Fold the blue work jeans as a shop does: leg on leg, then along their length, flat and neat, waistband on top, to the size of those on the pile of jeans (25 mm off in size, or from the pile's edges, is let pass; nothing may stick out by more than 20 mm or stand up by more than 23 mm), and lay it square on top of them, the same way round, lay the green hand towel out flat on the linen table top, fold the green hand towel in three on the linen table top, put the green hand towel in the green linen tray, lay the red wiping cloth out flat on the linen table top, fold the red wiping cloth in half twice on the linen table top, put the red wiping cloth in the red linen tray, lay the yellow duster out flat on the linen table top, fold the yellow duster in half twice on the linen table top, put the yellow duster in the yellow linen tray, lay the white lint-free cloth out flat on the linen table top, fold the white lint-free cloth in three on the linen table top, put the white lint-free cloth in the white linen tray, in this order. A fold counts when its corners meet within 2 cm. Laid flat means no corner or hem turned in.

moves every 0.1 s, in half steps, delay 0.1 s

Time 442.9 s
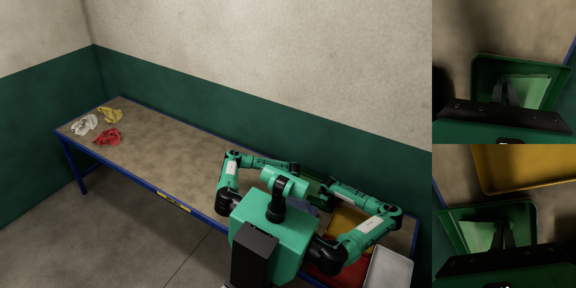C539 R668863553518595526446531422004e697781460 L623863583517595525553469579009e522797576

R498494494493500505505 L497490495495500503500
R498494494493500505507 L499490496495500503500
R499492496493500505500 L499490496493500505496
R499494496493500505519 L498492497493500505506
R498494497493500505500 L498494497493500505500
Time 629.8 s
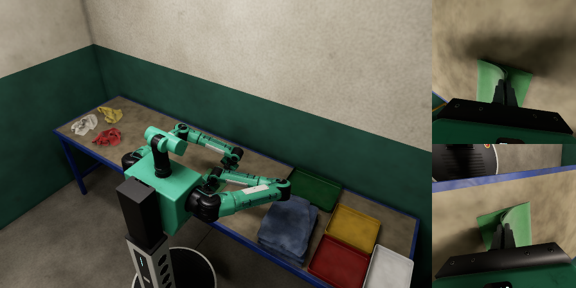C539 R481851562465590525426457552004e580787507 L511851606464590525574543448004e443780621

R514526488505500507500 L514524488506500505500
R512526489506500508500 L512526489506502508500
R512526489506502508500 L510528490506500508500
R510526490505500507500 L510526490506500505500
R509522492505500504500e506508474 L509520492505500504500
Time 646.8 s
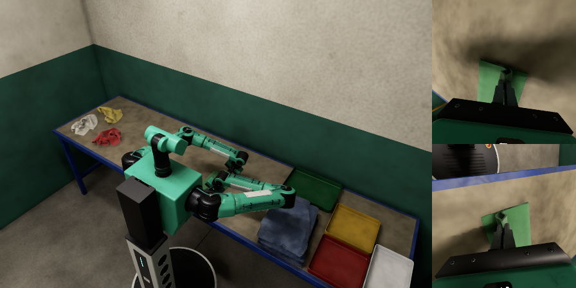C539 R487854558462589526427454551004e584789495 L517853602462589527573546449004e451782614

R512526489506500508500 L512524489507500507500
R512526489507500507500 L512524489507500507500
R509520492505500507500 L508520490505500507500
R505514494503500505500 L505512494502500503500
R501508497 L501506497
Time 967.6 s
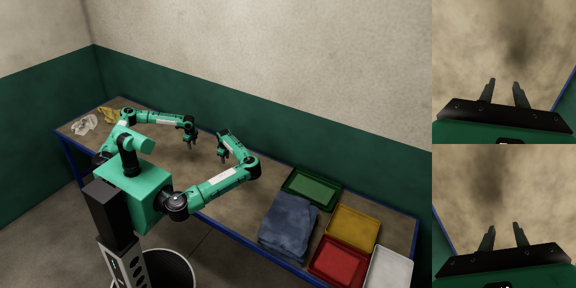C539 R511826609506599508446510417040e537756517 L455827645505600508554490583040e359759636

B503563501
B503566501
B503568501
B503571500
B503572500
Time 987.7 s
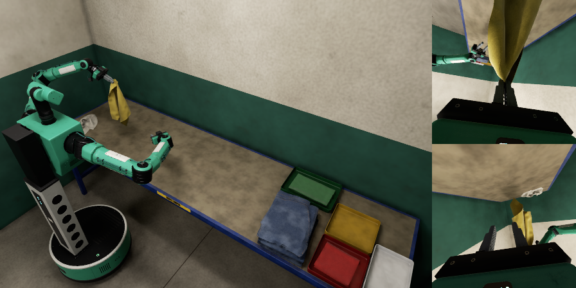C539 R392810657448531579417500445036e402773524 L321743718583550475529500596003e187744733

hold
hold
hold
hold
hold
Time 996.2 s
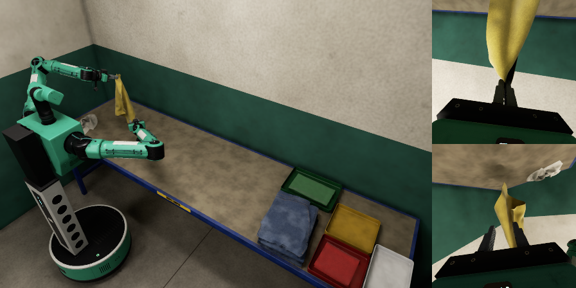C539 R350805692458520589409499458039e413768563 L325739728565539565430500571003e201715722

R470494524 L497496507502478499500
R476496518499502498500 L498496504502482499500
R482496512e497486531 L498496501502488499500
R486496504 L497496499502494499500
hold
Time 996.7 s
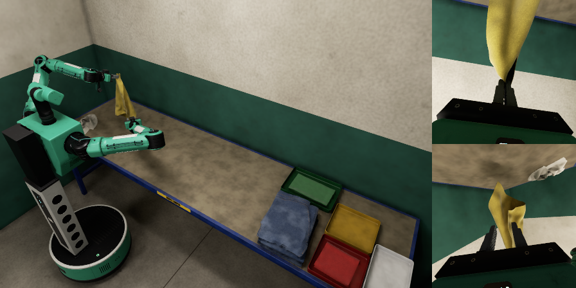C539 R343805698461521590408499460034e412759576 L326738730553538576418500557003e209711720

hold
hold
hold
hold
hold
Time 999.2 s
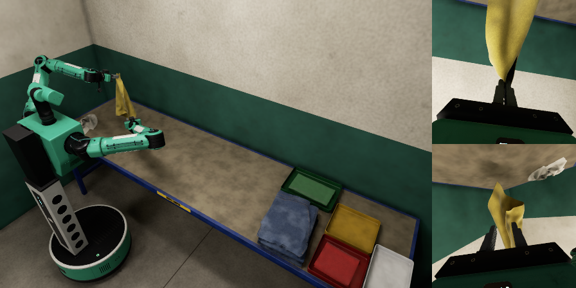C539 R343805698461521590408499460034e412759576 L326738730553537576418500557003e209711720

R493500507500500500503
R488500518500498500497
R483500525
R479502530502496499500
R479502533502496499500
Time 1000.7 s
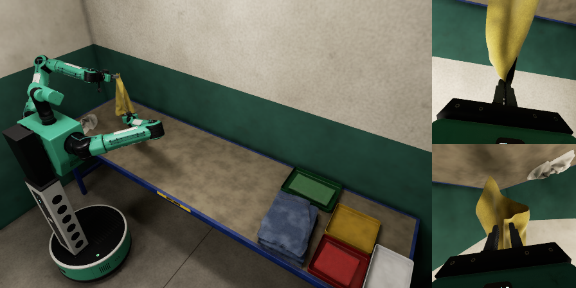C539 R331808720456521587411499455023e407761602 L326738730553537576418500557003e209711720

R497498502500500500503
hold
R498498497500500500496
hold
hold
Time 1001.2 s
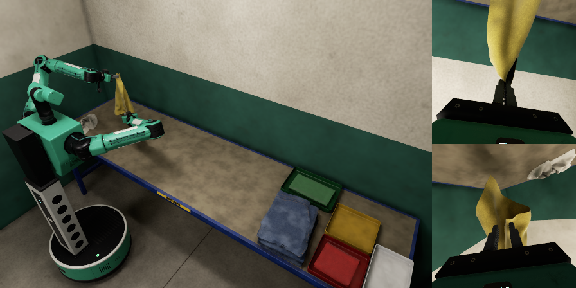C539 R331808720456521587411499455023e407761604 L326738730553537576418500557003e209711720

hold
hold
hold
hold
hold
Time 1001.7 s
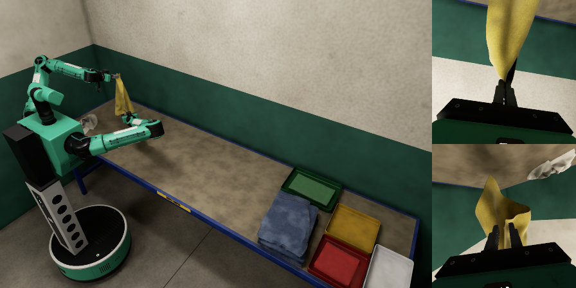C539 R331809720456521587411499455022e407761604 L326738730553537576418500557003e209711720

hold
hold
hold
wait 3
R499498498500500500492
hold
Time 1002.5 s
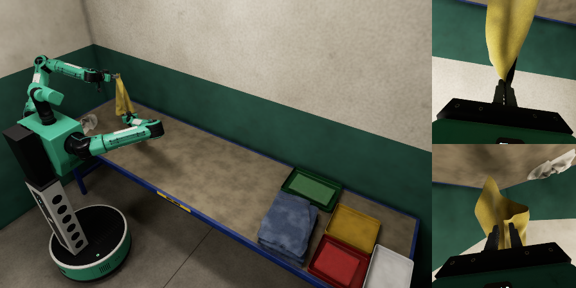C539 R331809720456521587411499455021e407761604 L326738730553537576418500557003e209711720

hold
hold
R497498499502500499494
hold
hold
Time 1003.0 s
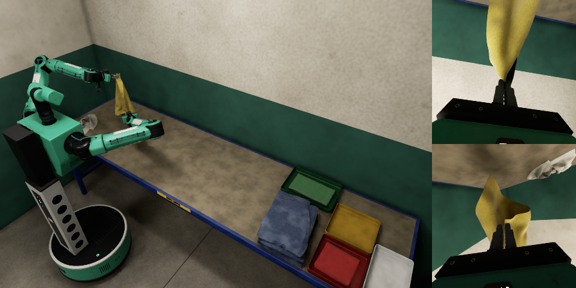C539 R331809721456521588411500455006e407761604 L326738730553537576418500557003e209711720

R499498498500500500495
hold
hold
hold
hold
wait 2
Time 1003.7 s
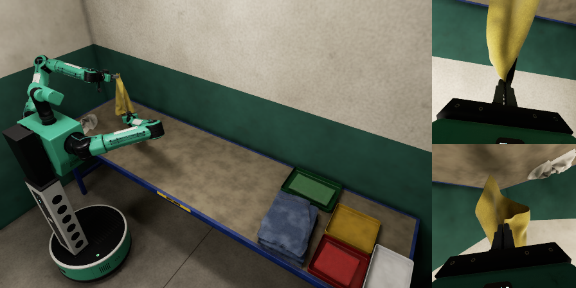C539 R331809721456521588411500455002e407761604 L326738730553537576418500557003e209711720

hold
R504486495495496496500 L489506502500506500500e486504507
R511472491489492491500 L481514508500512500500
R518460488484486487500 L471520514501518497500
R520456487481484486500 L466526518501522497500
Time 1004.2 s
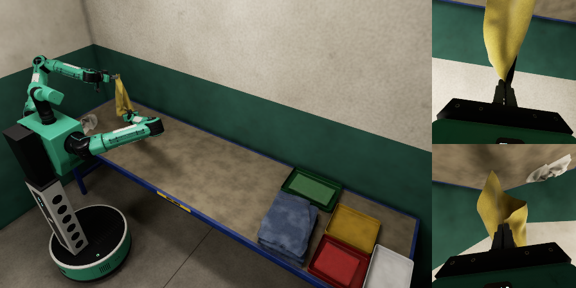C539 R333805719454527584412501452002e407755602 L324740731557537573421499562003e205712721

R526452488480484484500 L466528520502526499500
R526450488479484483500e494452480 L466530518500526500500
R524452486479484483500 L467530515500524500500
R531452485479484483500 L467528515502524499500
R527452482480482484500 L467526515501526497500e431546500
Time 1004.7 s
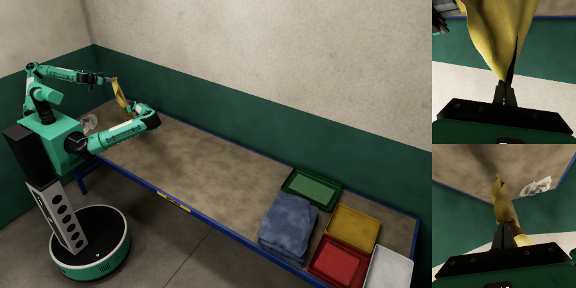C539 R340793716448549570421503439002e405740596 L315748736573536558437500578003e186725726

R526450485480482484500 L467528515501526497500
R524450486480484484500 L467528515502524499500
R524452486480484484500 L470530513500524500500
R520450487480484484500e478462522 L477530505500526500500
R516450487479482483500 L486534500501526497500
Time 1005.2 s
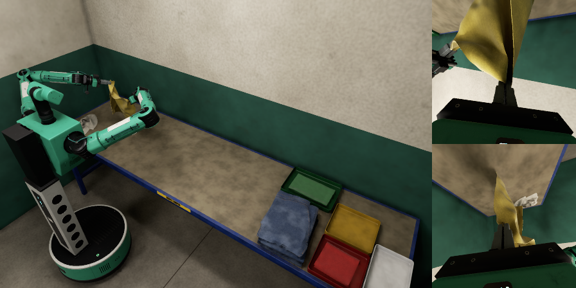C539 R348780713447568551432501427002e403734595 L306757741585535540457500590003e168737725

R509448489482482480500 L493542493501522497500
R504452492487482480500 L500550486501520497500
R501452497490482478500e467460534 L511554473501520497500
R497454499490484478500e462458537 L518558466499520496500
R494452499490484478500e460460538 L523558463499520496500
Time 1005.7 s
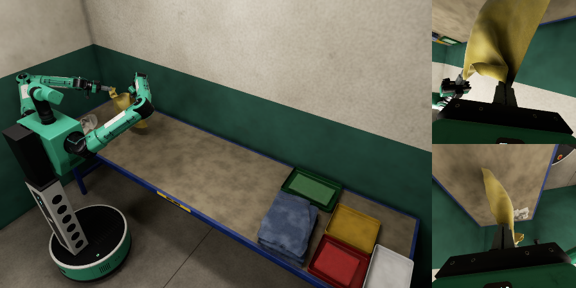C539 R350767711455583532445502416002e396723601 L307770737592533522476500597003e163745725

R494452499488484479500e459466539 L523556466501518497500
R494450499488482479500e457466540 L522556464502518496500
R494452499488482479500 L522556464502520496500
R494452499490482478500 L523556463501520497500
R494452499490484478500 L523558466501518497500
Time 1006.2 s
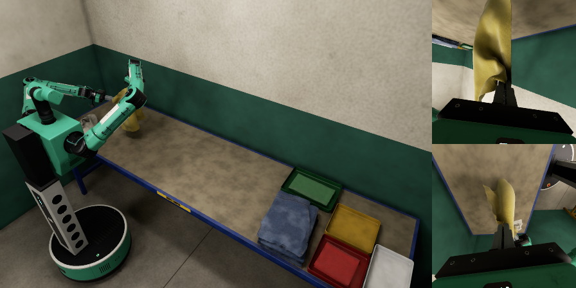C539 R348755712467593518458502409002e385713610 L312784729595529507492500600003e168755729

R496450498490484478500e448472537 L523558466499518496500
R496452498488484479500e448474537 L521554467499518496500
R496460498491486482500e457480533 L517544472501516497500
R497470499495490489500e469488525 L512532478502512499500
R501482497497494495500 L507520486
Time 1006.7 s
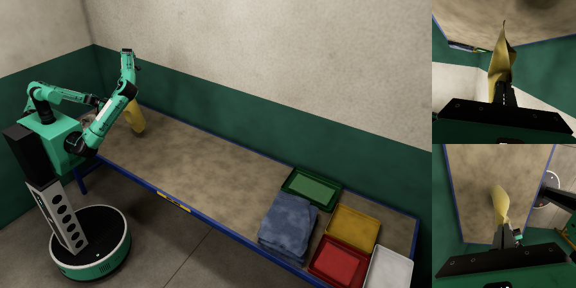C539 R347743712485599504473500404002e373705619 L319799721596526490510500599003e175764733

hold
hold
hold
R502492496
hold
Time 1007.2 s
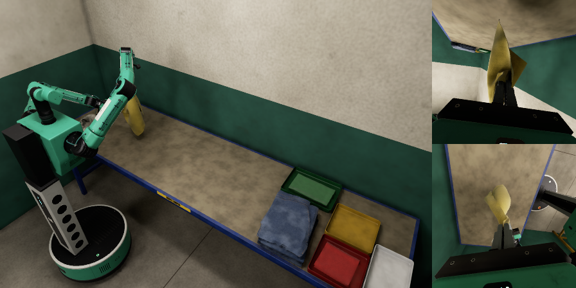C539 R347742712486599502475499403002e370704620 L319800720596525489512500599003e176765733

L499502498499500503504
L501500497
L503498498501498502506
L503496498
L505492497501500502505
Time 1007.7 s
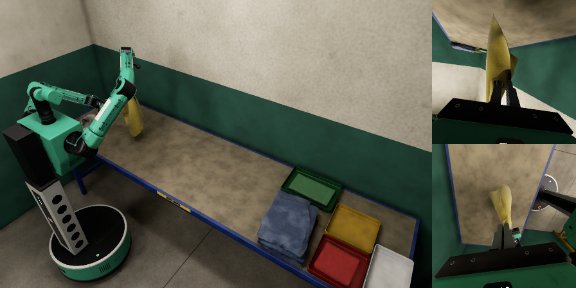C539 R347741712486599503475499403002e370704620 L320800720596525489511500599010e177765733

L507492496
L496496498500500500507
L477504501
L459510503501500497507
L453514505
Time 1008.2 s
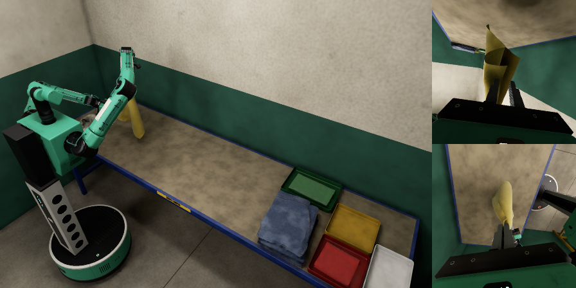C539 R347741712486599503475499403002e370704620 L317800720596526489511500599030e175764733

L456516503
L463520503501500497500
L469524504
L471526503499500498500
L471524503499500498503
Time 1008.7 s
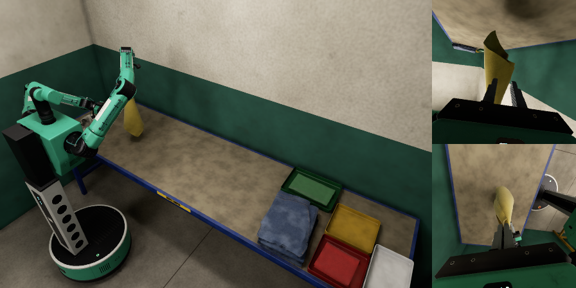C539 R347741712486599503475499403002e370704620 L307806722597523489511500599029e165767729

L469524501501500497500
L471524503501500497504
L471526503
L477520501499500498500
hold
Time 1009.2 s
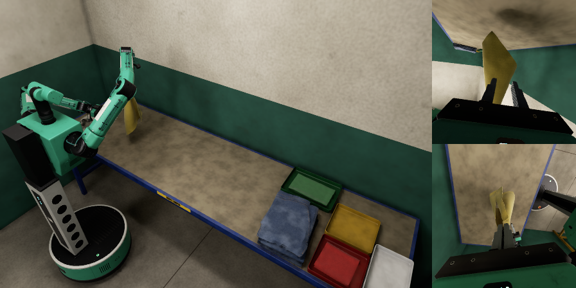C539 R347741712486599503475499403002e370704620 L298813723597521489511500599033e158770725

hold
hold
hold
hold
hold
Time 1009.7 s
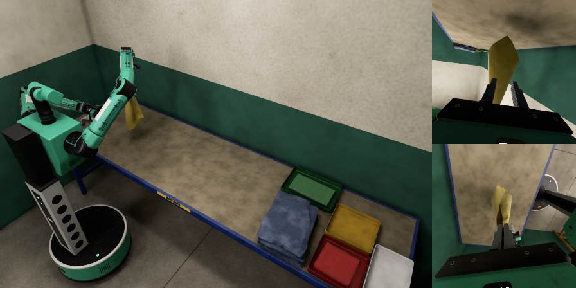C539 R347741712486599503475499403002e371704620 L298814723597521489511500599033e157771724

L502498496
hold
hold
hold
hold
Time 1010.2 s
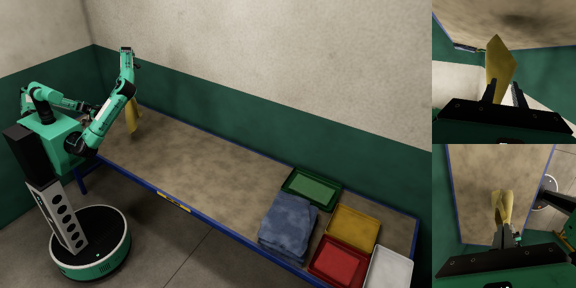C539 R347741712486599503475499403002e371704620 L298814723597521489511500599033e157771724

hold
hold
hold
hold
hold
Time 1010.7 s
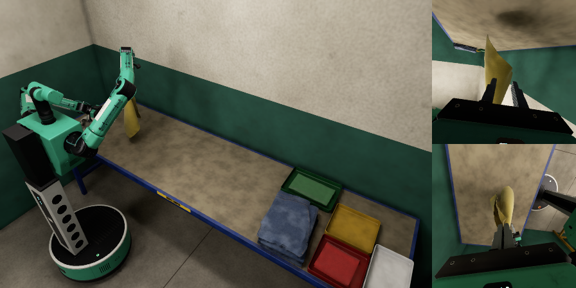C539 R347741712486599503475499403002e370704620 L298814723597521489511500599033e157771724

hold
hold
hold
hold
hold
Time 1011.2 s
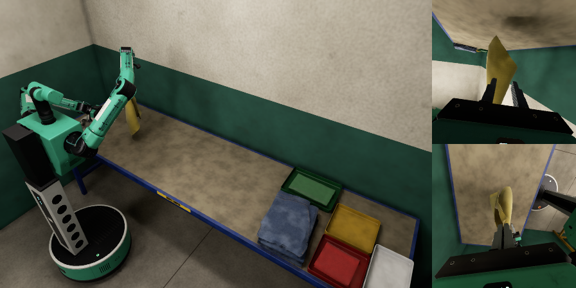C539 R347741712486599503475499403002e370704620 L298814723597521489511500599033e157771724

hold
hold
hold
hold
hold
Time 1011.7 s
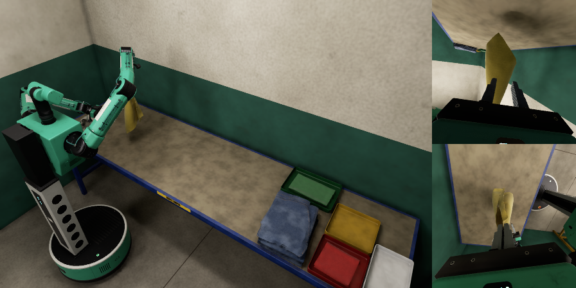C539 R347741712486599503475499403002e371704620 L298814723597521489511500599033e157771724

hold
hold
hold
hold
hold
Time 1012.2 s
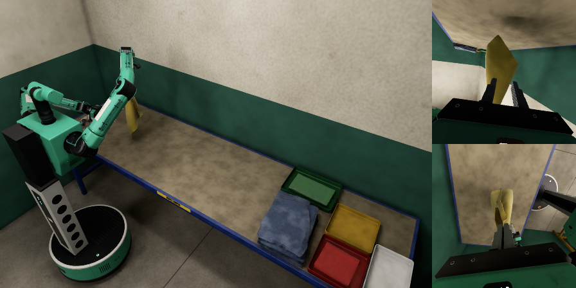C539 R347741712486599503475499403002e371704620 L298814723597521489511500599033e157771724

hold
hold
hold
hold
hold
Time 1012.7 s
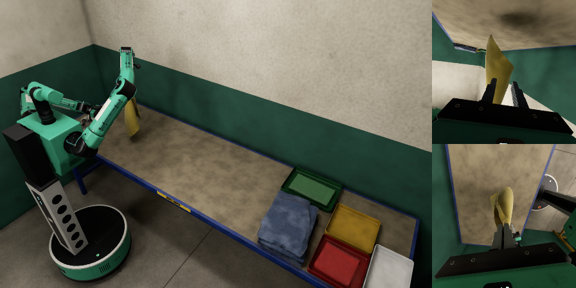C539 R347741712486599503475499403002e370704620 L298814723597521489511500599033e157771724

hold
hold
hold
hold
hold
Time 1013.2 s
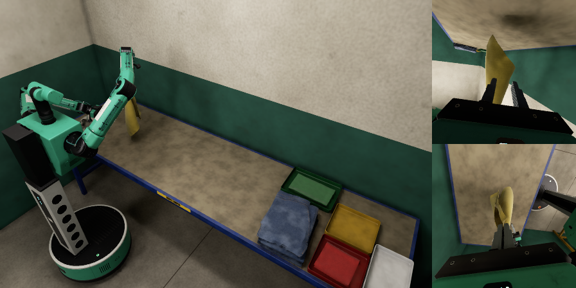C539 R347741712486599503475499403002e370704620 L298814723597521489511500599033e157771724

hold
hold
hold
hold
hold
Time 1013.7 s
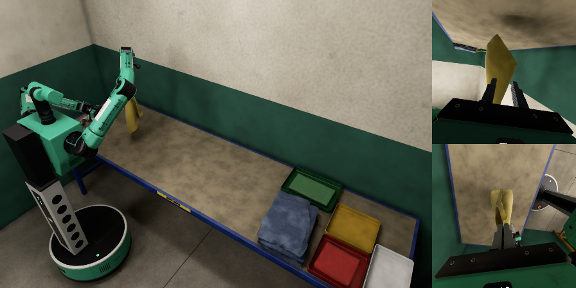C539 R347741712486599503475499403002e371704620 L298814723597521489511500599033e157771724

hold
hold
hold
hold
hold
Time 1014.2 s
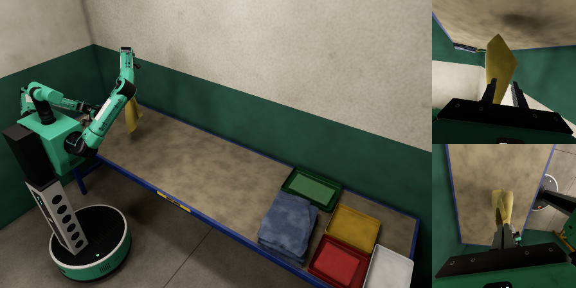C539 R347741712486599503475499403002e371704620 L298814723597521489511500599033e157771724

hold
hold
hold
hold
hold
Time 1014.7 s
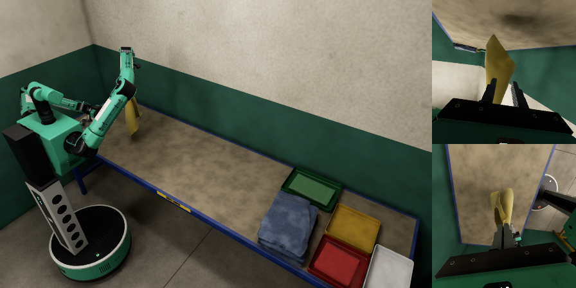C539 R347741712486599503475499403002e370704620 L298814723597521489511500599033e157771724

hold
hold
hold
hold
hold
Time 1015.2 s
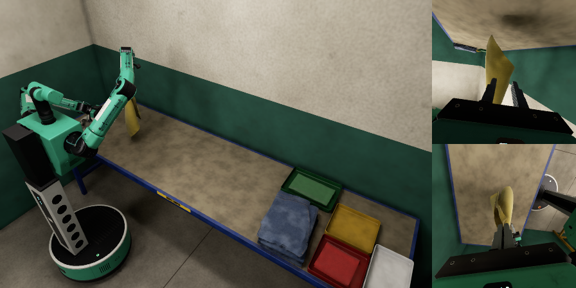C539 R347741712486599503475499403002e370704620 L298814723597521489511500599033e157771724

hold
hold
hold
hold
hold
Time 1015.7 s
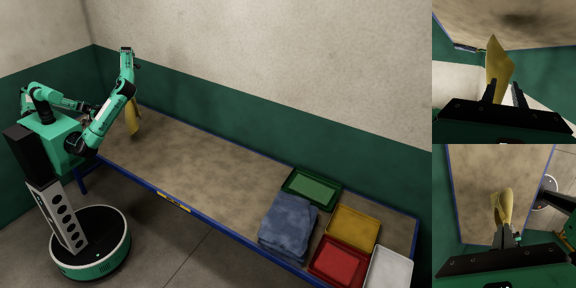C539 R347741712486599503475499403002e371704620 L298814723597521489511500599033e157771724

hold
hold
hold
hold
hold
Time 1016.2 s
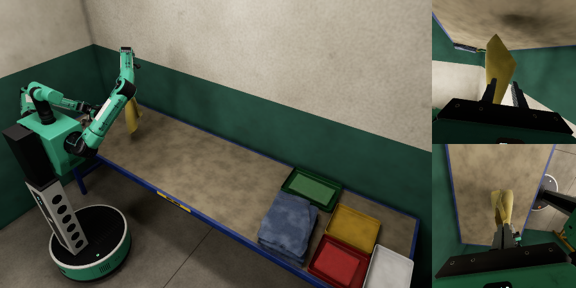C539 R347741712486599503475499403002e371704620 L298814723597521489511500599033e157771724

hold
hold
hold
hold
R501496497502506499500 L504498492500498500500
R501496502502512499500 L509496489500496500500
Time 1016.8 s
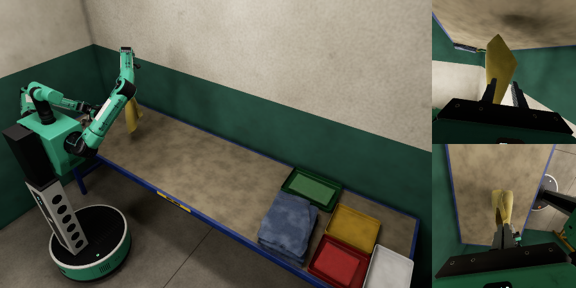C539 R347741712486599503475499403002e371704620 L298814723597521489511500599033e157771724

R499496503500518500500 L512494485500494500500
R499496506500522500500 L513494484502492499500
R499494506500522500500 L513494484500492500500
R499494506500522500500 L512494482500492500500
R499494506501524502500e487494506 L514494481500492500500
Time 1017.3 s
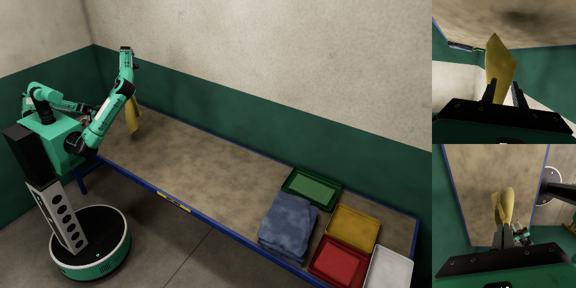C539 R347741714487599505459499409002e369703621 L301813720598521495506500600033e156781723

R499496506503524501500 L514496481500490500500
R499496506502522499500 L515494483502492499500
R499496506500522500500 L514494486500492500500
R500494507500524500500 L514494486500492500500
R499496506500524500500 L514494486500490500500
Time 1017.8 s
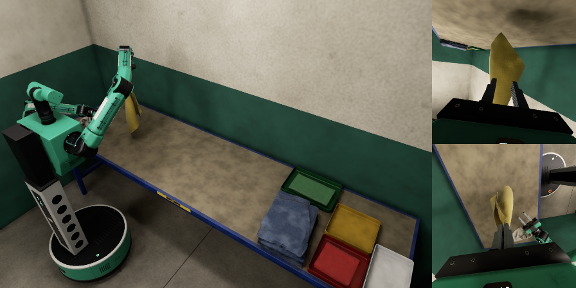C539 R346740717489599508441500420002e366702621 L305812716598521502498500600033e158796721

R499494506500524500500 L516494485500490500500
R499494506500522500500 L516494485500492500503
R501494504502522499500 L517496486502494499500
R499496506502524499500 L518496488502494499495
R499496506500524500500e499508513 L518496488500492500500
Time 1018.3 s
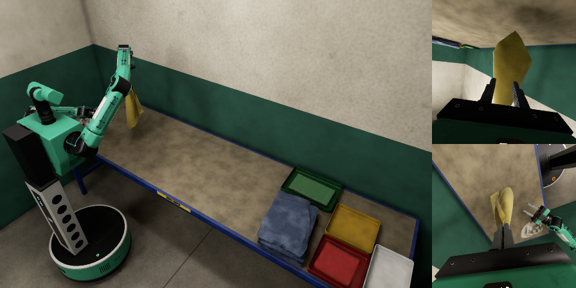C539 R346739720491599510425500434002e364701622 L309811713597521509490500600036e163806720

R499496506500522500500e505514516 L518496488500492500500
R501496504501522502500e500510512 L518496488500492500500
R501496504501524502500 L518496488500492500500
R498494504500522500500 L518496488500492500500
R499494506500522500500 L518496488500494500497
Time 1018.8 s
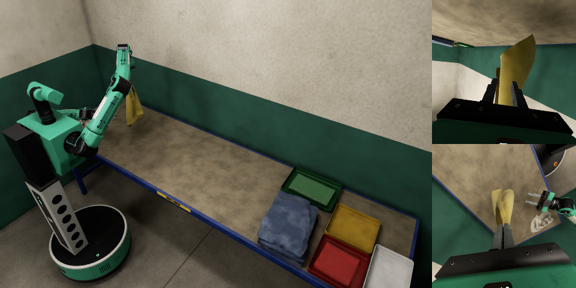C539 R346738722493599512412500452002e363702624 L314811711596521516483500599032e171814720

R499496506502524499500 L518496488500494500507
R499496506502524499500 L518496488500492500500
R499494506500522500500 L518494488500492500500
R499494506500522500500 L517494489502492499500
R499496503500518500500 L515496490
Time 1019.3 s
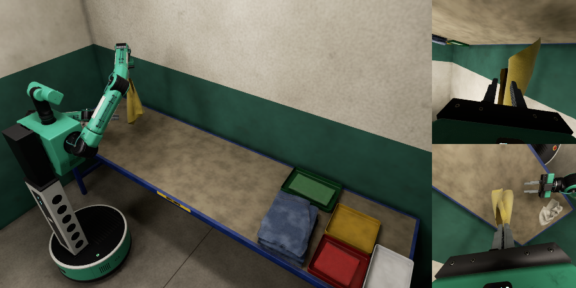C539 R345738724496599514405500470002e360701626 L318810709595521522477501597029e179821719

R500496500500512500500 L511498491500496500500
R501496497500506500500 L506498494
R501498497 L502498496
hold
hold
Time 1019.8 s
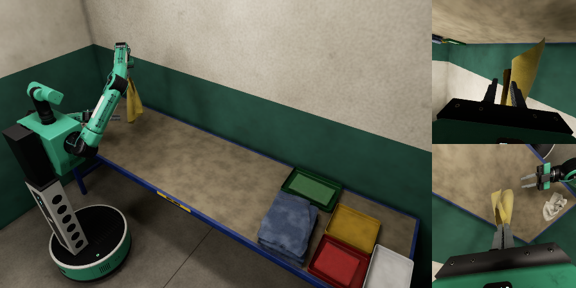C539 R345737726498599514402500482002e358700627 L321810707594521526473500596029e184824718

hold
R499498496
R501498494
R502498492
hold
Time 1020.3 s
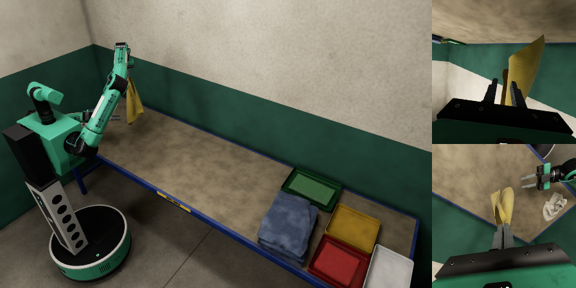C539 R345737726498599514402500482002e359700627 L321810708594521526473500596029e184824718

hold
hold
hold
hold
hold
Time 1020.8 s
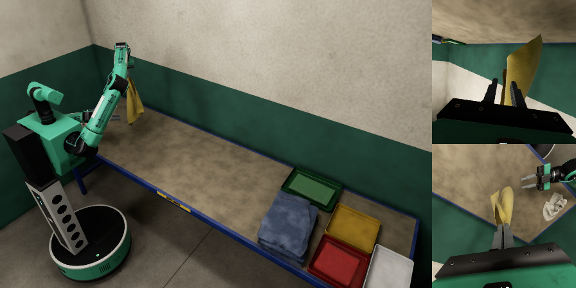C539 R345737725498599514402500482002e359700626 L321810708594521526473500596029e184824718

hold
hold
hold
hold
hold
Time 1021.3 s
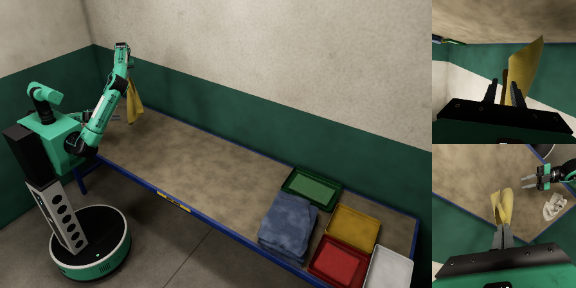C539 R345737725498599514402500482002e359700626 L321810708594521526473500596029e184824718

hold
hold
hold
hold
hold
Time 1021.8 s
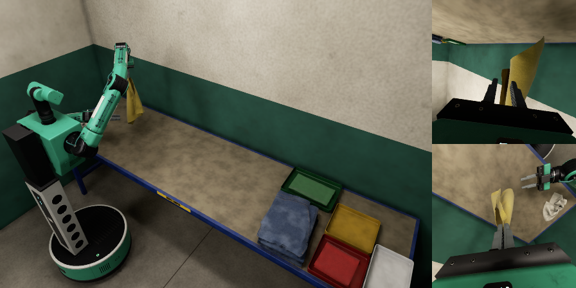C539 R345737725498599514402500482002e359700626 L321810708594521526473500596029e184824718

hold
hold
hold
hold
hold
L509498499500498500503
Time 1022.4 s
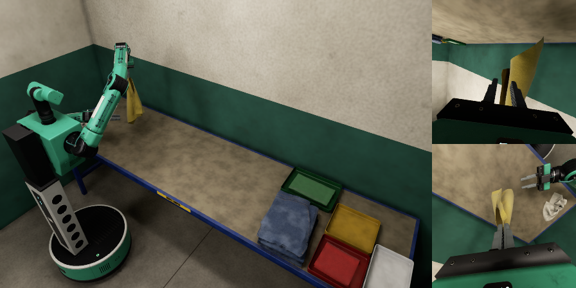C539 R345737725498599514402500482002e359700626 L321810708594521526473500596029e184824718

L519498500500494500497
L526498500502492499500
R502498496 L530498502502490499494
L530498502502490499500
L530498502502490499500
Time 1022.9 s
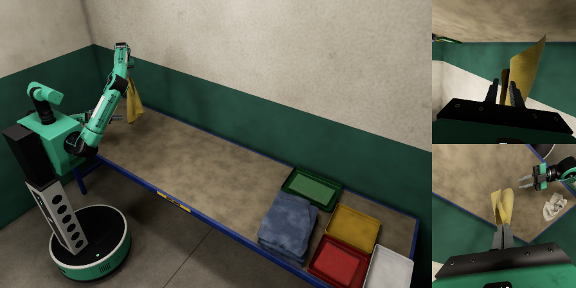C539 R345737725498599514402500482002e359700626 L326810708593520531468500595025e191828717

L530498502501488497500
L532498501501488497500
L533498502502490499500
L533498502502490499497
L531500503502490499500
